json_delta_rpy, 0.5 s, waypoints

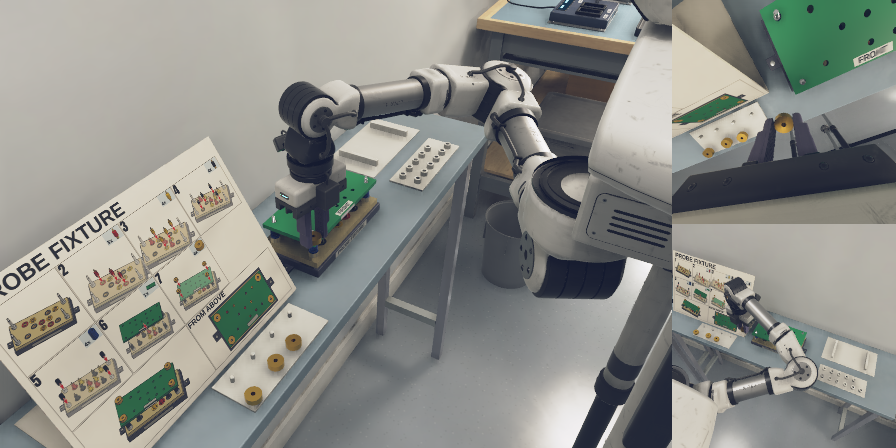R 620 10 117, 0 0 -100, -21 -98 0, 25. Base. Camera 209 619 710, 41 -68 -61, -86 -51 -1

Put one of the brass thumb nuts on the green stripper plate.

{"arm": {"position": {"x": 25.3, "y": -33.5, "z": -1.4}, "rotation": {"roll": 0.1, "pitch": 0.0, "yaw": 15.8}, "grip": 0.00}}
